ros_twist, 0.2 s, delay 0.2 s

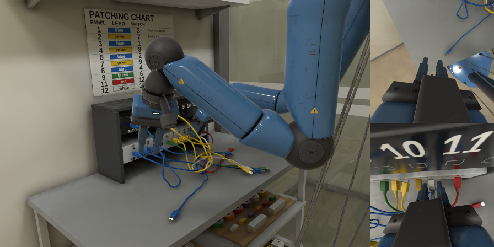R 645 -114 104, 55 7 -84, 12 -99 0, 24. L 385 340 221, 39 -7 -92, -56 -81 -18, 24. Base. Camera -139 761 437, 67 -70 -24, -73 -69 -4

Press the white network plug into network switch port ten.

right_twist: {linear: {x: 0.000, y: 0.000, z: 0.000}, angular: {x: 0.00, y: 0.00, z: 0.00}}
right_gripper: {position: 0.000}
left_twist: {linear: {x: 0.000, y: 0.000, z: 0.000}, angular: {x: 0.00, y: 0.00, z: 0.00}}
left_gripper: {position: 0.024}
cmd_vel: {linear: {x: 0.000, y: 0.000}, angular: {z: 0.00}}
